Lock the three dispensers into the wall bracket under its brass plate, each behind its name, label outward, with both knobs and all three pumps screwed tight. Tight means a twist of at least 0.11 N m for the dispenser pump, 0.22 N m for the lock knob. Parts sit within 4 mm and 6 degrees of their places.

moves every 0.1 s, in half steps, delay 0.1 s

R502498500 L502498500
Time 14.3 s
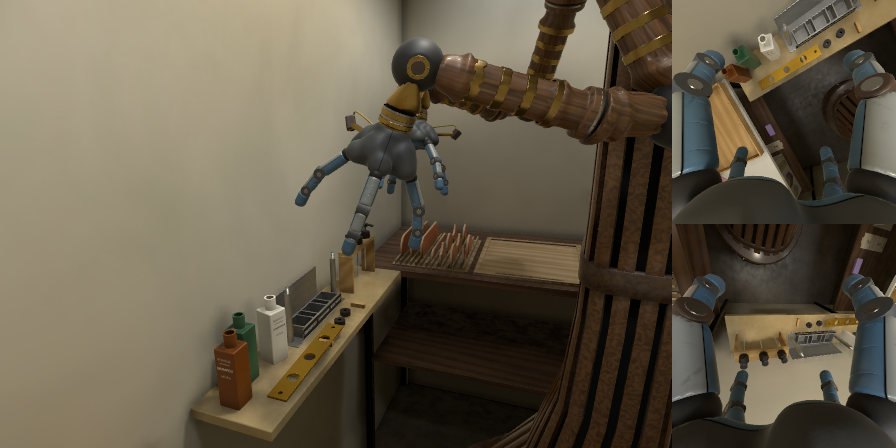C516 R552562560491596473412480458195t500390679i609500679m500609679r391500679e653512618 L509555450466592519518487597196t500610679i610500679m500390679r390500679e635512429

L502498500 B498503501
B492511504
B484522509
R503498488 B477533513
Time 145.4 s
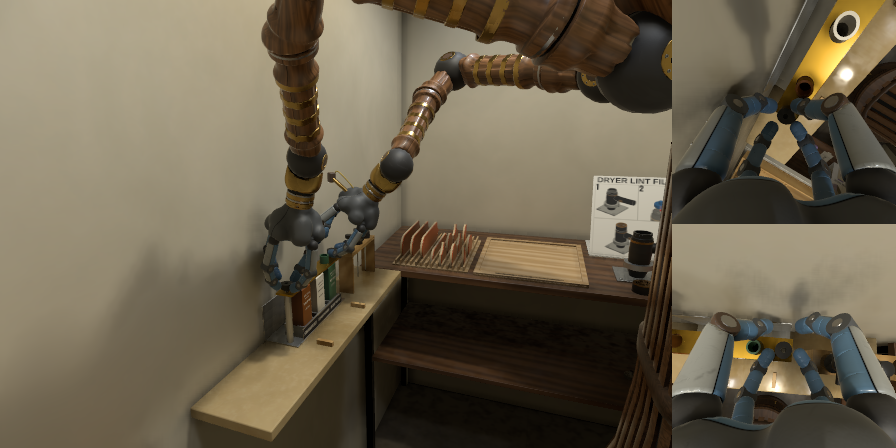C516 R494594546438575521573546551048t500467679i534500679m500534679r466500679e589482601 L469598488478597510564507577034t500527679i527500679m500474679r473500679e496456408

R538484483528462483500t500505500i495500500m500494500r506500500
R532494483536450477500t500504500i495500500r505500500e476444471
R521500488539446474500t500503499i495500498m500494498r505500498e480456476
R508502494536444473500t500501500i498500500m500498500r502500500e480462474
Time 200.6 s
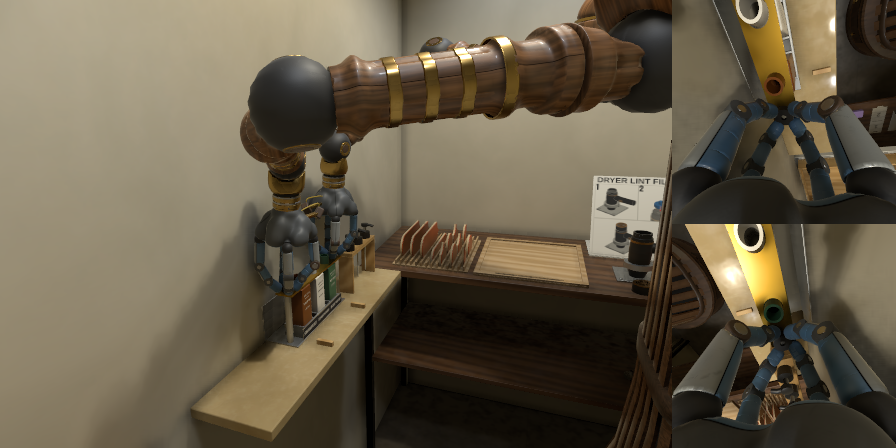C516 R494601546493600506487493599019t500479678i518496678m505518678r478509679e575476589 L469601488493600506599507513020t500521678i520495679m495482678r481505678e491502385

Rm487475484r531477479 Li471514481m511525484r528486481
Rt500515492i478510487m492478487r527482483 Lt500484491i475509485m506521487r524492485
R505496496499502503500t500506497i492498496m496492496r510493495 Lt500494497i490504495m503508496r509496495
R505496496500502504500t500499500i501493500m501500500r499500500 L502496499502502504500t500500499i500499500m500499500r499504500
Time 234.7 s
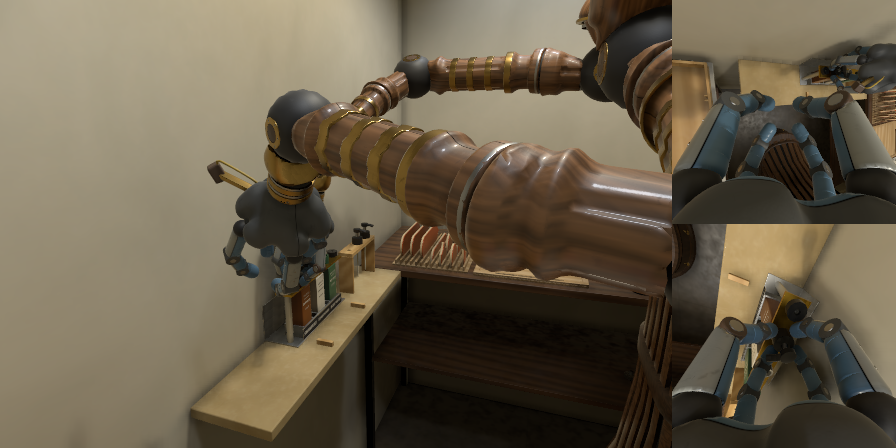C516 R474600500478597510428477566031t500475679i524500679m500525679r474500679e554489564 L473564419475579556468439572043t500531679i531500679m500469679r469500679e557521299

R503500503487552506500t500506498i492500496m500491496r509500496
R503500501482584508500t500509495i486501492m500486492r514500492
R503500501478594510500t500512494i483501491m499483491r517498491
R502498499478594510500t500512493i482502490
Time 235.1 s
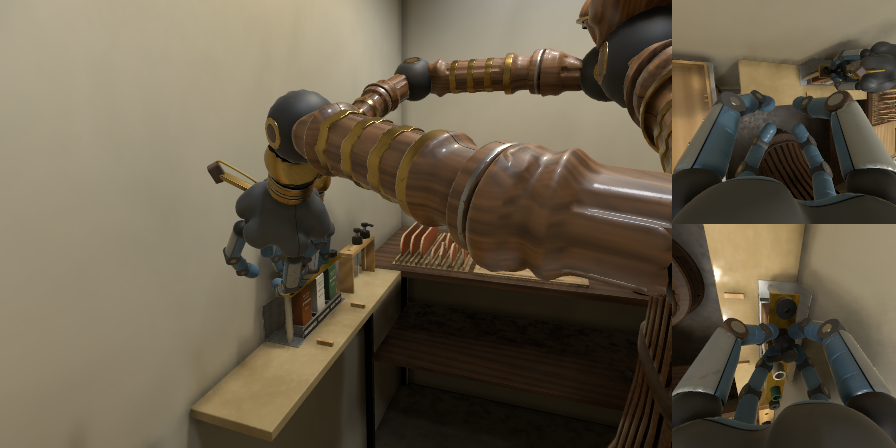C516 R474600500478597510465483592027t500476678i523498678m502523678r477503677e554491565 L473564419475579556468439572043t500531679i531500679m500469679r469500679e557521299

R503496501478592510500t500510495i484504492m496486493r513495494
R503496501479592512500t500508496i488507494m494490495r510492495
R503498501484570509500t500509496i487510493m491488494r513488494
R503498501493536503500t500510495i486513492m489486493r515484492
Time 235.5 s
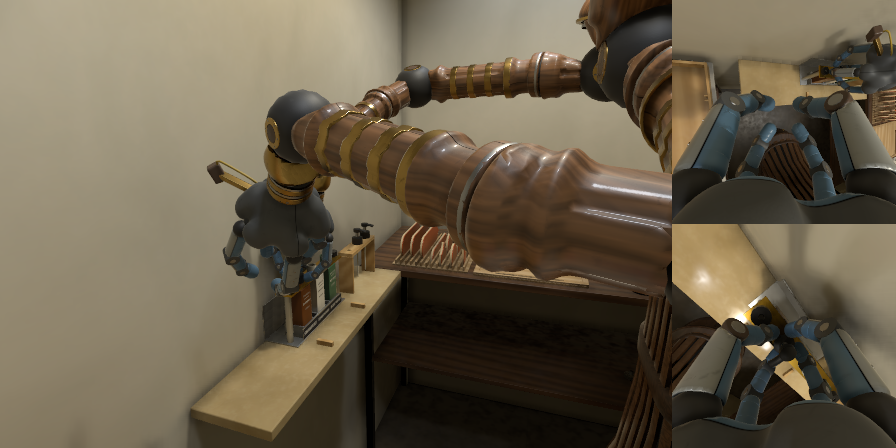C516 R474600500478597510536499593025t500477678i521495677m506522677r476508677e556496567 L473564419475579556468439572043t500531679i531500679m500469679r469500679e557521299

Rt500511494i485511491m488486492r517483491
R504498498499502503500m489487493r516482492
R504498498i485512492r516482491
hold
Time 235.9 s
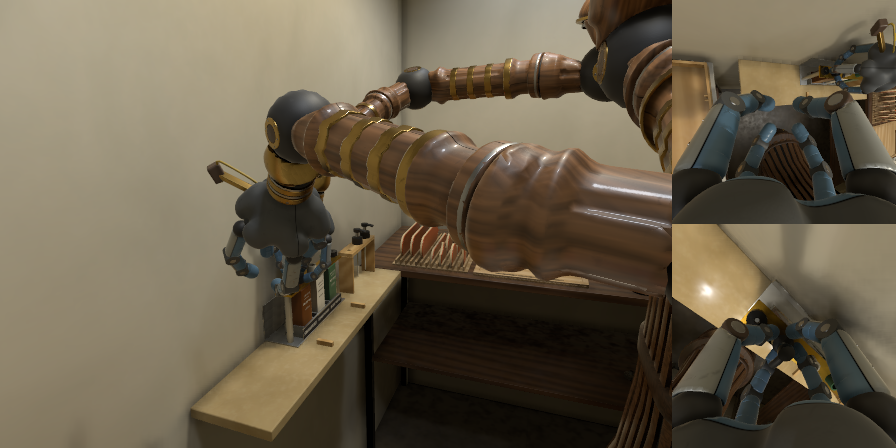C516 R474600500478597510540500592025t500477678i521497677m504522677r477508677e556497567 L473564419475579556468439572043t500531679i531500679m500469679r469500679e557521299

Ri486510492m491487494r516485492
R504498498499502503500t500505498i493504497m496494498r508496497
R504496498501502506500t500499500i500499500m500500499r500501500
R505494498503502507500i501500500m500501500r499500500
R505490498503502507500t500498500i501500500m499501500r498498500
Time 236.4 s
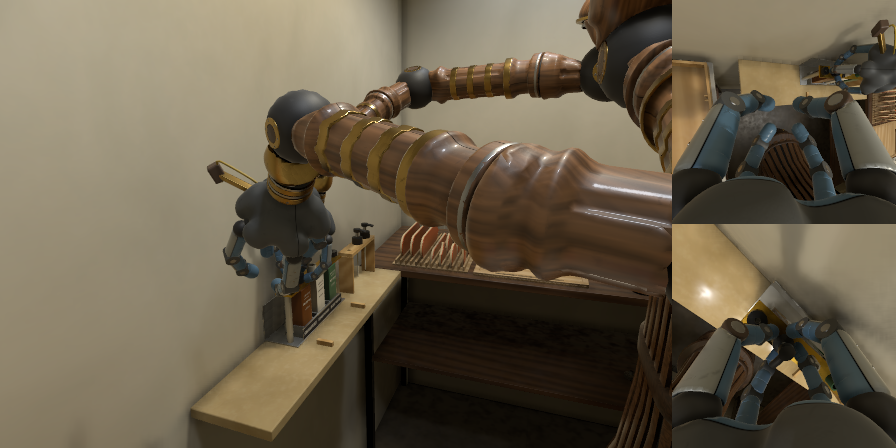C516 R474599500475596511540500592028t500475678i523496678m505523677r475510678e556496567 L473564419475579556468439572043t500531679i531500679m500469679r469500679e557521299

R506474499t500498500i502501499m499501500r498498500
R509454500t500497500i503500499m499502499r497499500
R515442495500498500500t500494500i508502500m498507500r494497500
R526440490500496500500t500494500i508503501m497507501r495496501
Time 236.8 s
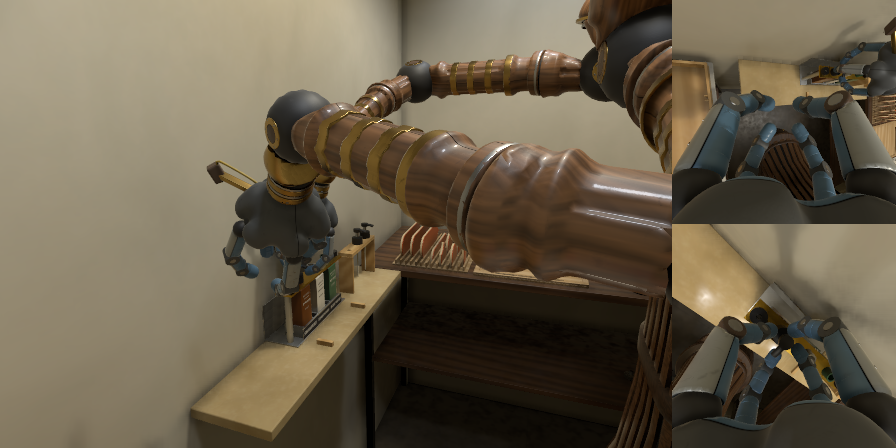C516 R475593499473596512541500591032t500473678i525496677m504525677r470509679e556493568 L473564419475579556468439572043t500531679i531500679m500469679r469500679e557521299

R543442503501490497500m497506501r497495500
R563450522502482490500i504502501m498503501r498495501
R567464551503478488500t500499501m498502501
R559484583501478488500
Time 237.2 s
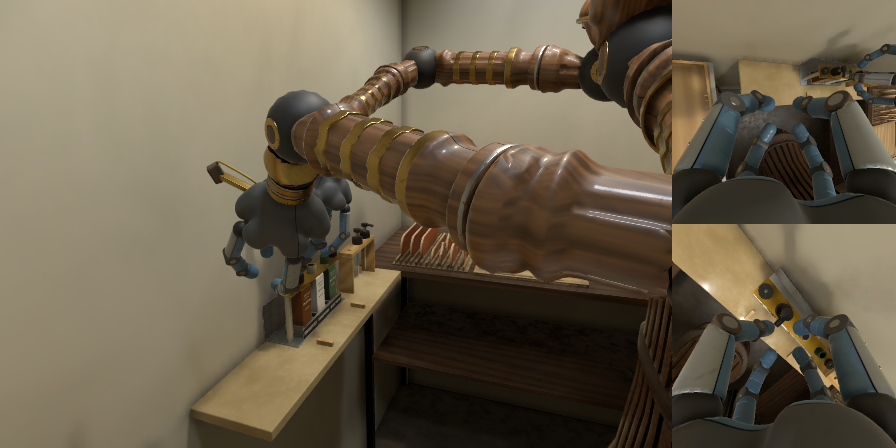C516 R487580503476597510529497596045t500468678i532499678m501532678r467501679e563482577 L473564419475579556468438572043t500531679i531500679m500469679r469500679e557521299

R551496600501478488500r500499500
R549500605501476488500r500499500
R546498602502476490500
R546498602502478490500
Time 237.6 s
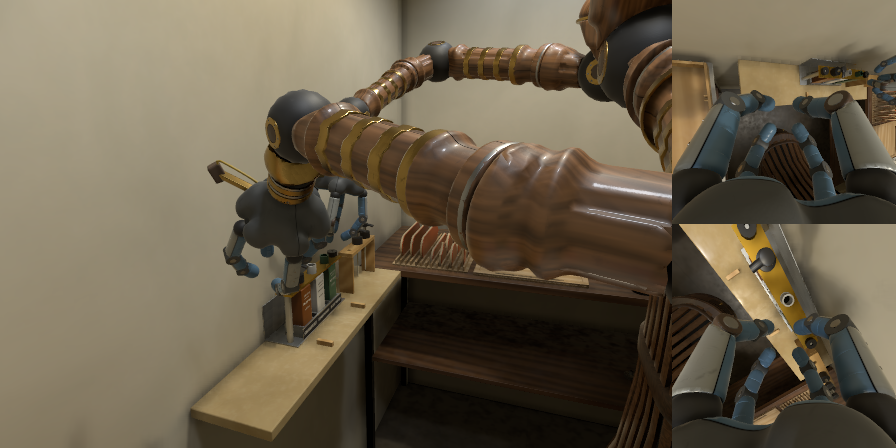C516 R498580525481598508511494599046t500467679i533500678m500532679r467500679e579478593 L473564419475579556468439572043t500531679i531500679m500469679r469500679e557521299

R546500602500478489500
R546500602500476489500
R546500602500476491500
R546498602500478491500
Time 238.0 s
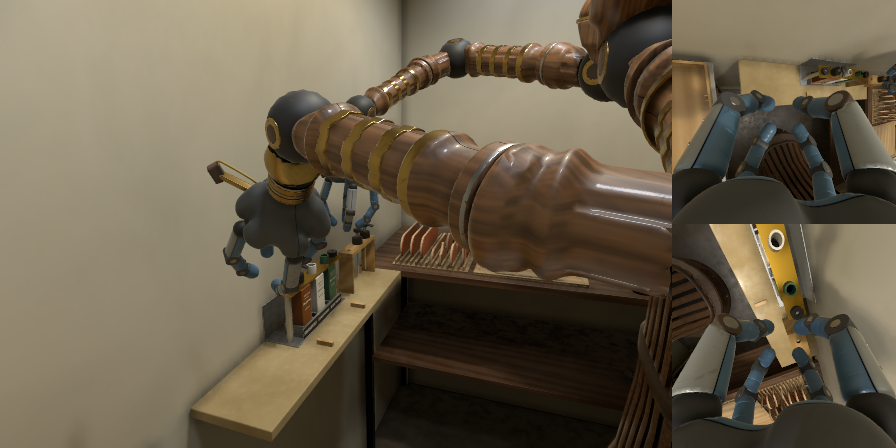C516 R506580544487599505495494600046t500467679i533500678m500532679r467500679e591477601 L473564419475579556468438572043t500531679i531500679m500469679r469500679e557521299

R546498602500478491500
R544500603500478491500
R530516596499476492500
R510538585499476492500
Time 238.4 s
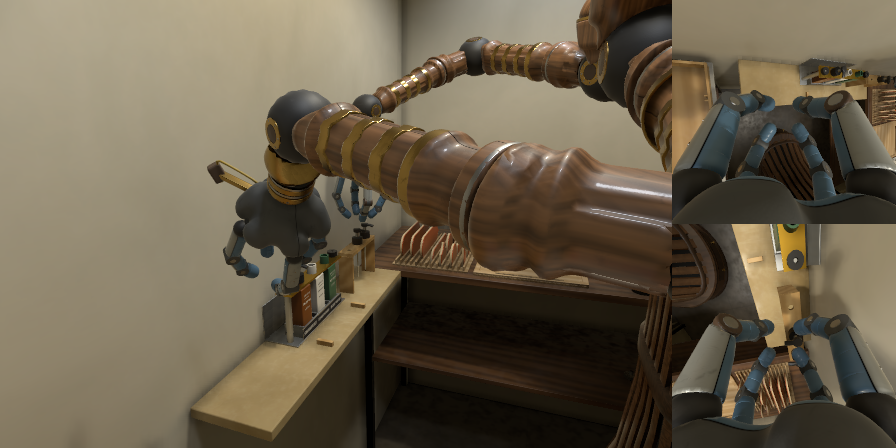C516 R516581569493600503474495597046t500467679i533500678m500532679r467500679e610477611 L473564419475579556468438572043t500531679i531500679m500469679r469500679e557522299

R491548563499482492500
R481544535500488496500
R484528514501494497500
R496510502502498499500
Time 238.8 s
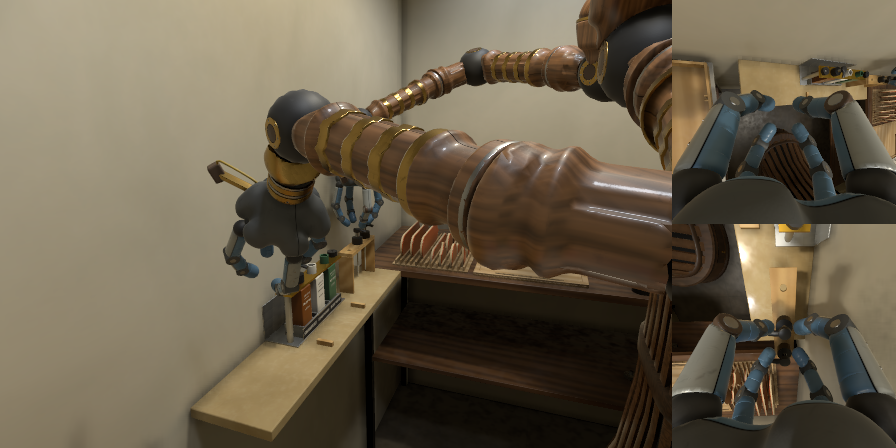C516 R513591579497600501464498593046t500467679i533500678m500532679r467500679e608484611 L473564419475579556468439572043t500531679i531500679m500469679r469500679e557521299

hold
hold
R503502501
R502518499
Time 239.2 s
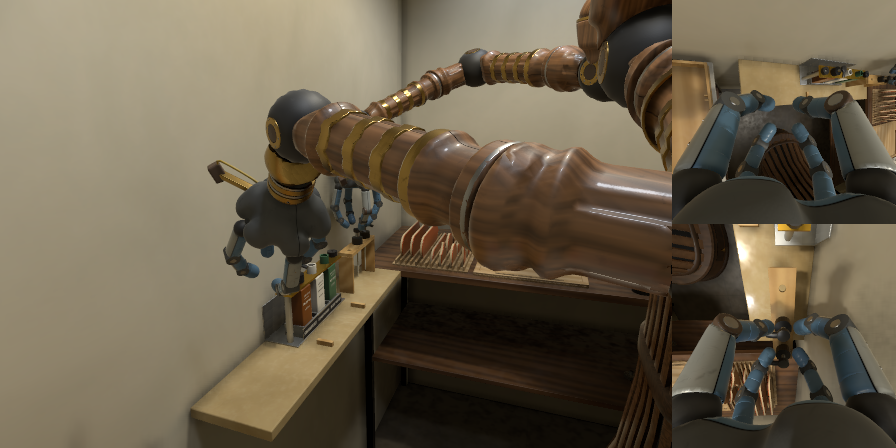C516 R513591578497600502464497593046t500467679i533500678m500532679r467500679e608484611 L473564419475579556468439572043t500531679i531500679m500469679r469500679e557521299

R504536498
R504542500
R504538498
R505530498
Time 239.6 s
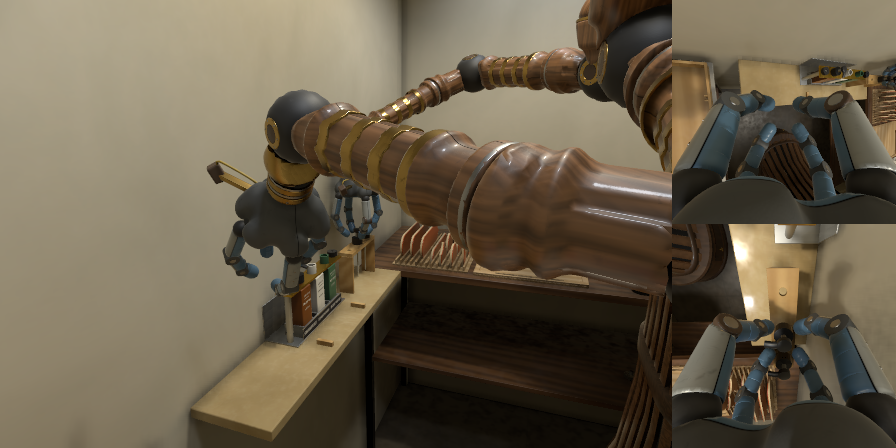C516 R513599578497600501464498593046t500467679i533500678m500532679r467500679e606489611 L473564419475579556468439572043t500531679i531500679m500469679r469500679e557521299

R504522500
hold
R502502499
Rt500504500i498500501m500497500r503500500
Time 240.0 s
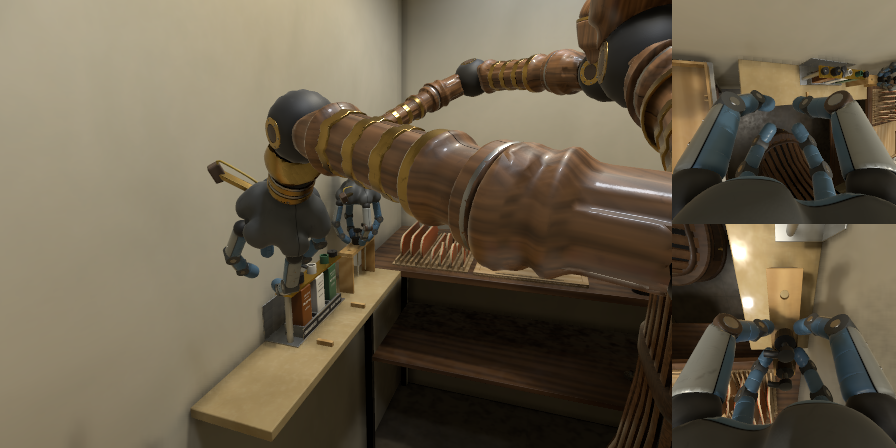C516 R514603578497600502464497593046t500467679i533500678m500532679r467500679e606490611 L473564419475579556468439572043t500531679i531500679m500469679r469500679e557521299

Rt500509500i493500501m500492500r508500500
Rt500513500i488500500m500488500r512500500
Rt500512500i487500500m500488500r513500500
Rt500506499i493500499m500494499r506500499
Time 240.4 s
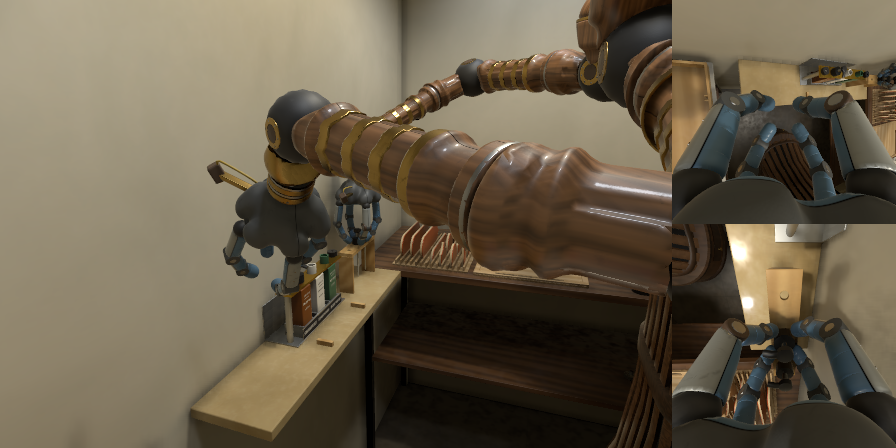C516 R514603578497600502464497593028t500477680i525500679m500525680r475500679e606490611 L473564419475579556468439572043t500531679i531500679m500469679r469500679e557521299

Ri497500498
Rt500508495i491500494m500489494r509500494
Rt500511494i486500492m500484491r515500492
Rt500512493i484500491m500482490r516500491
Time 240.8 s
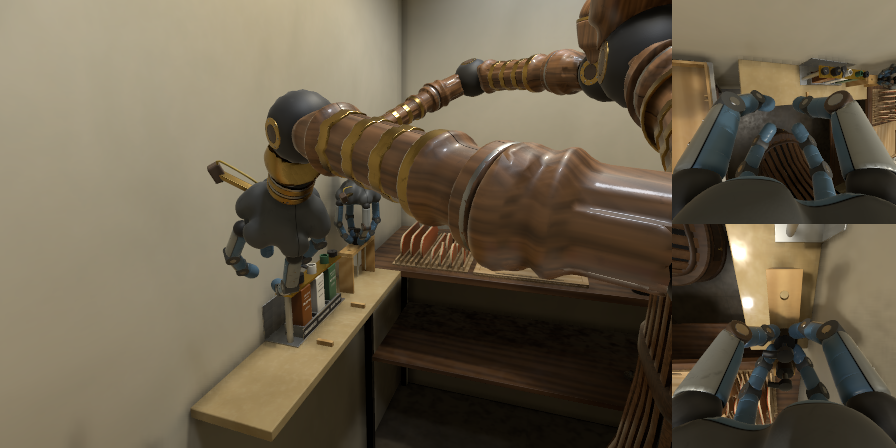C516 R514603578497600502464497593026t500479680i523500679m500524680r477500679e606490611 L473564419475579556468439572043t500531679i531500679m500469679r469500679e557521299

Ri485500492
Rm500483491r515500492
hold
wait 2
R503482501
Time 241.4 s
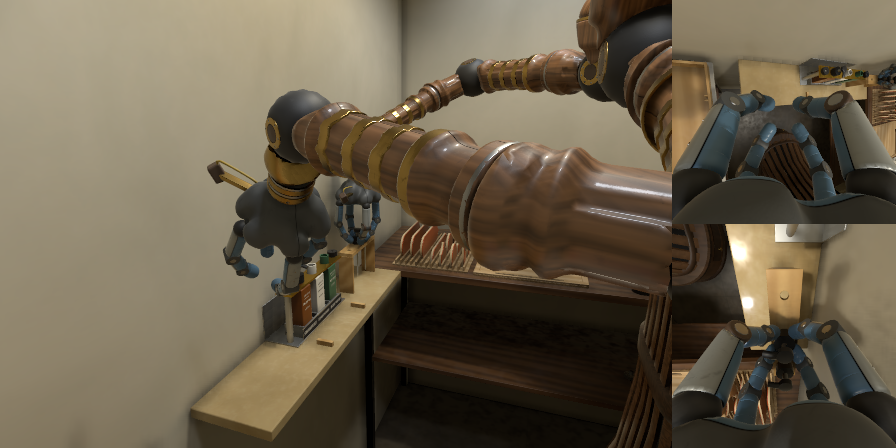C516 R514603578497600502464497593025t500479679i523500679m500524679r477500679e606490611 L473564419475579556468439572043t500531679i531500679m500469679r469500679e557521299

R503464501
R504448500
R504434500
R503414501
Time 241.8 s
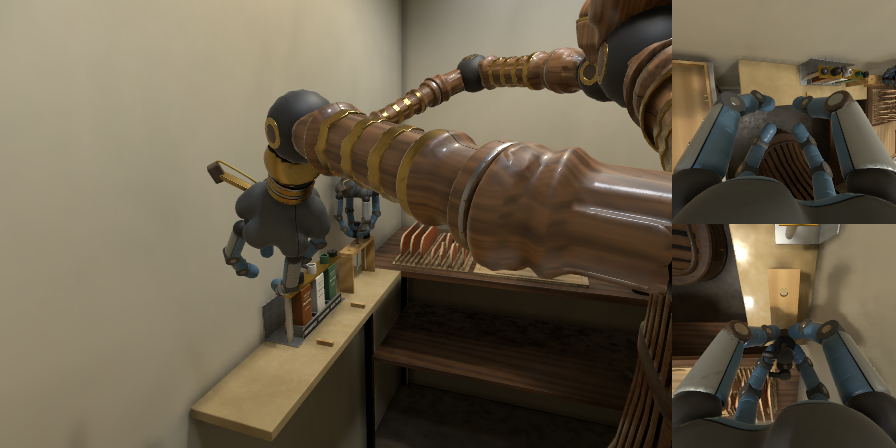C516 R514594578496600502464497593025t500479679i523500679m500524679r477500679e608484611 L473564419475579556468439572043t500531679i531500679m500469679r469500679e557521299

R500398500
R502392499
R499394492
R484412465
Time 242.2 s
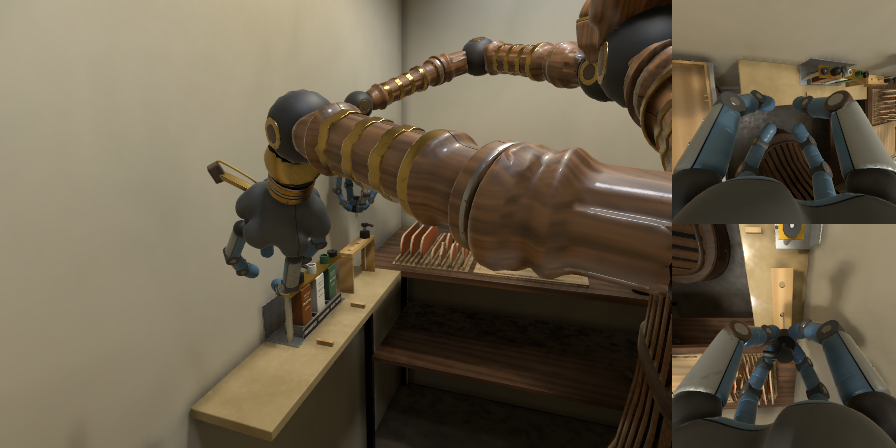C516 R514572578496600502464497593025t500479679i523500679m500524679r477500679e611471610 L473564419475579556468439572043t500531679i531500679m500469679r469500679e557521299

R470436439
R456466417
R451488406
R451498401500502500500
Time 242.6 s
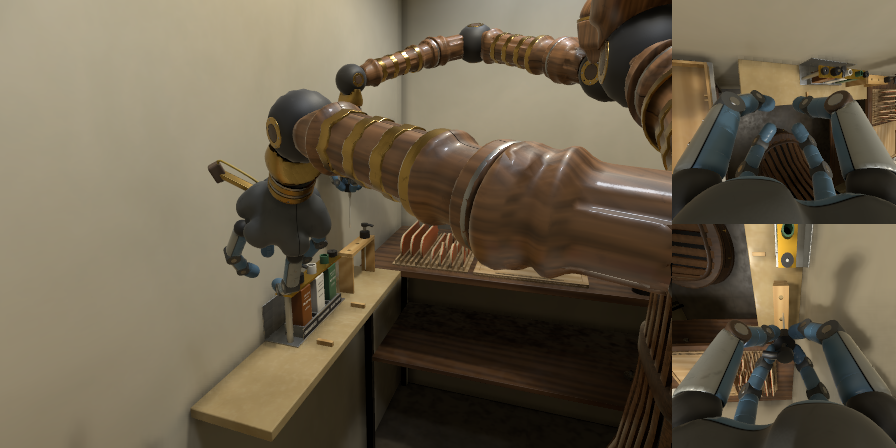C516 R506560563497600502464497593025t500479679i523500679m500524679r477500679e599466604 L473564419475579556468439572043t500531679i531500679m500469679r469500679e557521299

R453498405
R455498404
R455498404
R455500404
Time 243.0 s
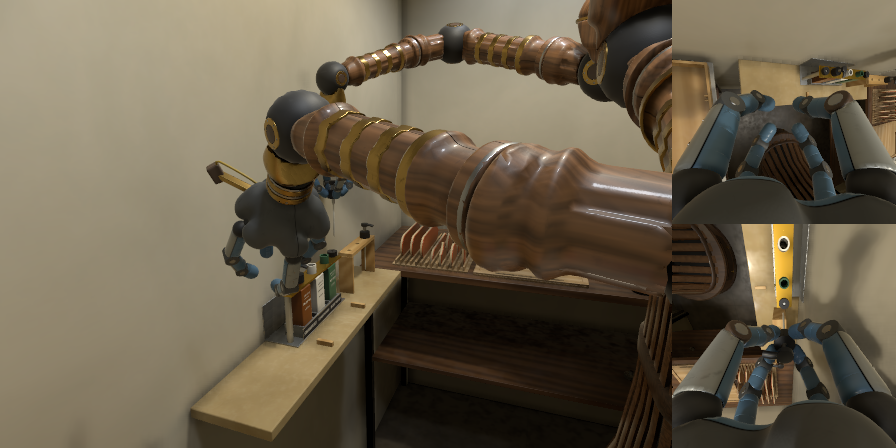C516 R494560542497600502465497594025t500479679i523500679m500524679r477500679e582468592 L473564419475579556468439572043t500531679i531500679m500469679r469500679e557521299

R454500407499502503500
R457500414i486501493
R465502428
R480514454
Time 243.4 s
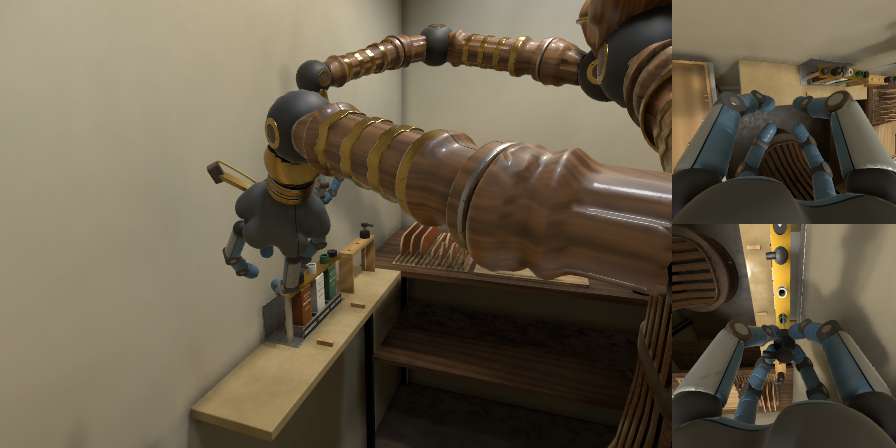C516 R485561524497600502466497594025t500479679i523500679m500524679r477500679e571469583 L473564419475579556468439572043t500531679i531500679m500469679r469500679e557521299

R493522479
R500516496
hold
hold
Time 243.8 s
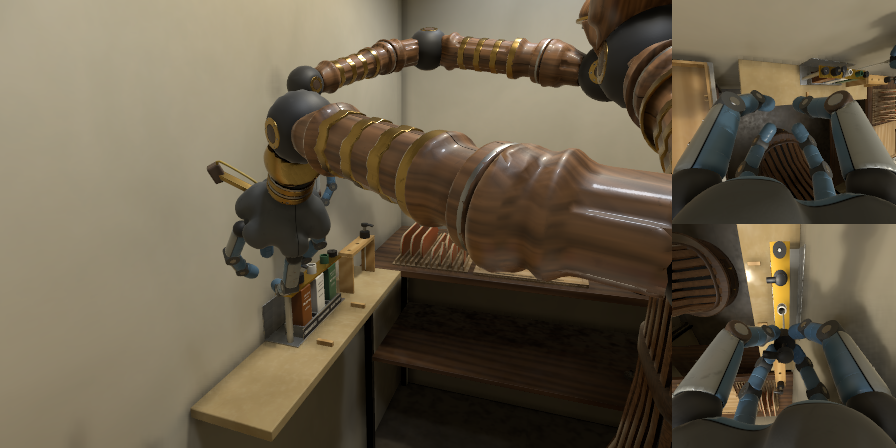C516 R482564517497600502466497594025t500479679i523500679m500524679r477500679e566472578 L473564419475579556468439572043t500531679i531500679m500469679r469500679e557521299

hold
R504512500500502500500
R505528502
R504538505500502500500
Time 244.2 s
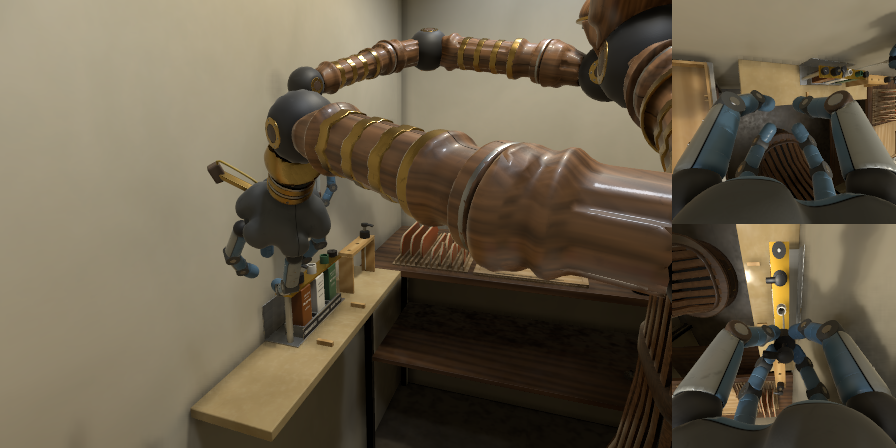C516 R482567517497600502467497594025t500479679i523500679m500524679r477500679e566474578 L473564419475579556468439572043t500531679i531500679m500469679r469500679e557521299

R503544503
R505562502
R504578500500500500500
R504578500
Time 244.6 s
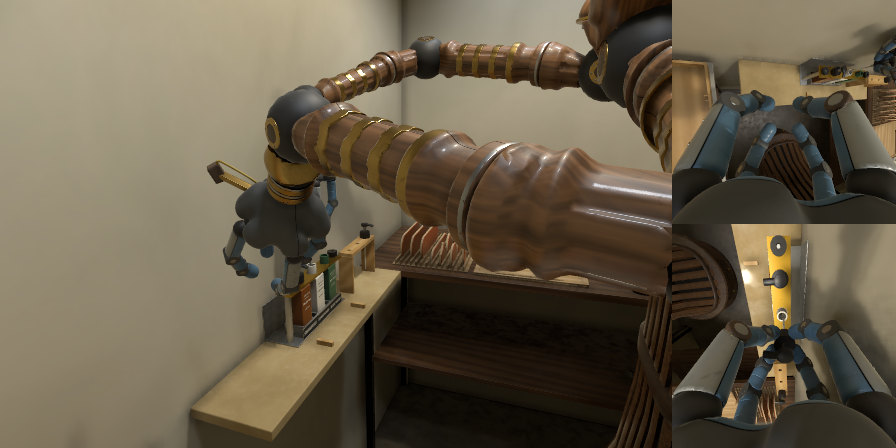C516 R482579517497600502468497595025t500479679i523500679m500524679r477500679e564481578 L473564419475579556468439572043t500531679i531500679m500469679r469500679e557521299

R503568501
R503550503
R503532501
R504514500
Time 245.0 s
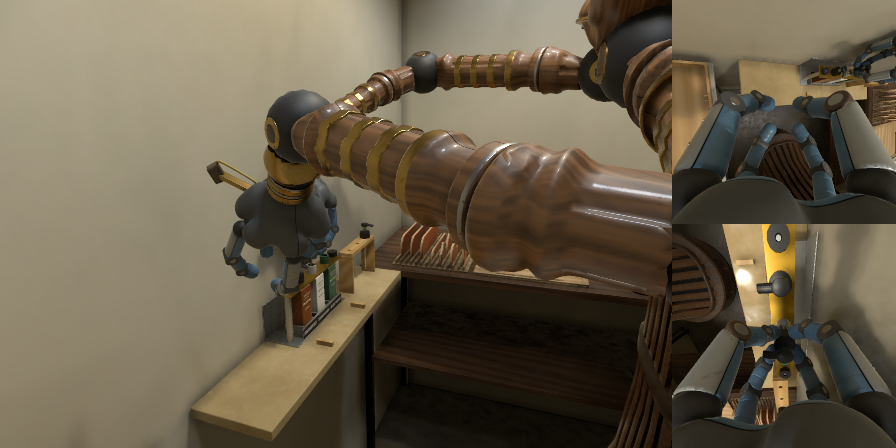C516 R482593517497600502468498595025t500479679i523500679m500524679r477500679e562488577 L473564419475579556468439572043t500531679i531500679m500469679r469500679e557521299

hold
hold
hold
R503500501
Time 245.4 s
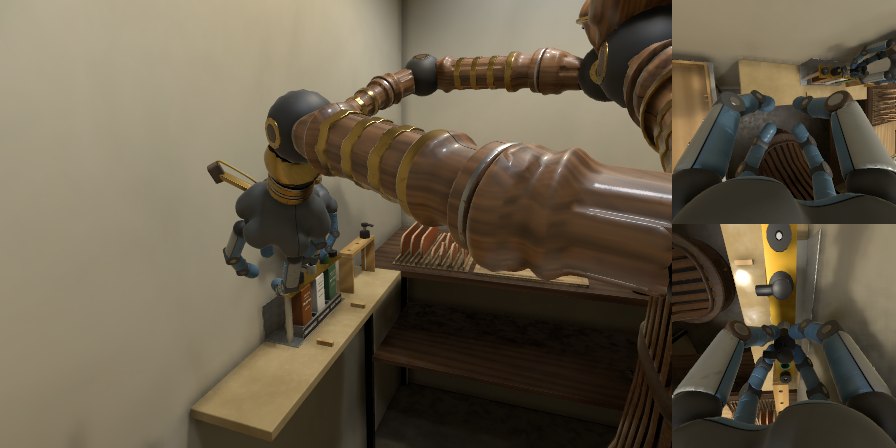C516 R482594517497600502468497595025t500479679i523500679m500524679r477500679e563488577 L473564419475579556468439572043t500531679i531500679m500469679r469500679e557521299

R503504501500498500500
R503506501500494500500
R503508501
R503508501
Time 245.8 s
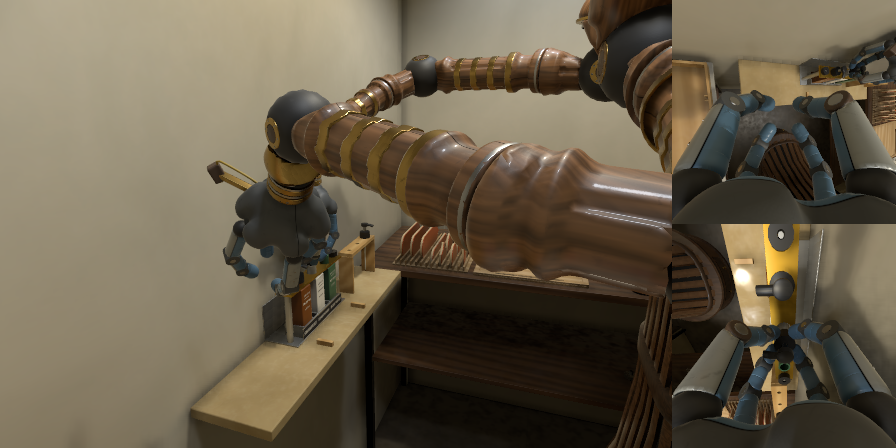C516 R482595517497600502465497594025t500479679i523500679m500524679r477500679e562489576 L473564419475579556468439572043t500531679i531500679m500469679r469500679e557521299

R503508501
R504508500
R504512500
R503498501t500510495m500481490
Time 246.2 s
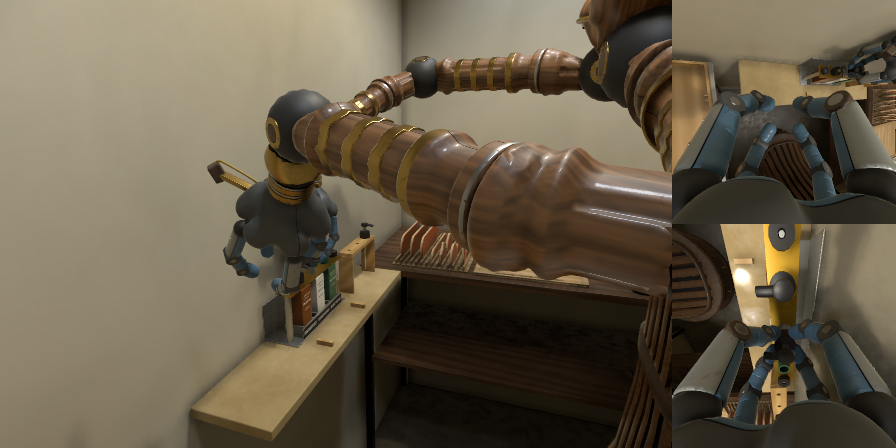C516 R482596517497600502465497594025t500480678i523501679m500525680r478501678e562490576 L473564419475579556468439572043t500531679i531500679m500469679r469500679e557521299

hold
hold
hold
hold
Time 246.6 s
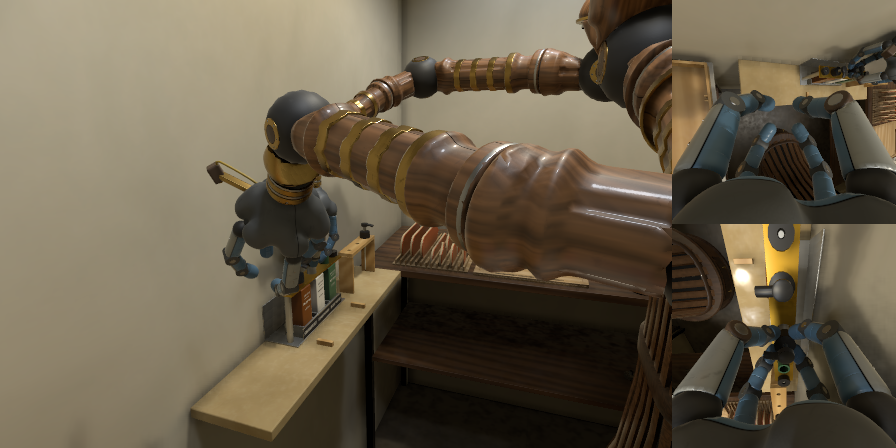C516 R482596517497600502465497594025t500479679i523500679m500524679r478500678e562490576 L473564419475579556468439572043t500531679i531500679m500469679r469500679e557521299

hold
hold
R503498501
R503496501
R504494500
